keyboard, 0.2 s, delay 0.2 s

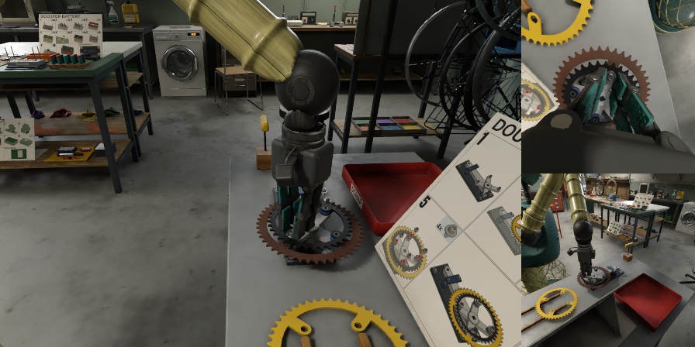R 63 345 459, 0 100 0, -76 0 65, 17. Base. Camera 1312, 0 48 87, 100 0 0

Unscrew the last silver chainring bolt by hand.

> d1 s5 e21
